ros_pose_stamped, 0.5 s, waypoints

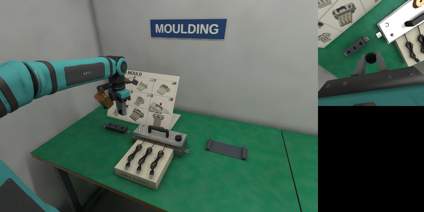R 489 -132 951, 0 0 -100, -66 -75 0, 28. Base. Camera -230 -384 1382, 87 9 -48, 8 -100 -3
pose: {position: {x: 0.4893, y: -0.1320, z: 0.9512}, orientation: {x: -0.936, y: 0.352, z: 0.000, w: 0.000}}
gripper: {position: 0.0279}
base: {forward: 0.0000, left: 0.0000, turn_left: 0.000}

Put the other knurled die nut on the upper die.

pose: {position: {x: 0.4570, y: -0.2076, z: 0.9373}, orientation: {x: -0.931, y: 0.364, z: 0.000, w: -0.003}}
gripper: {position: 0.0001}
base: {forward: 0.0000, left: 0.0002, turn_left: 0.000}
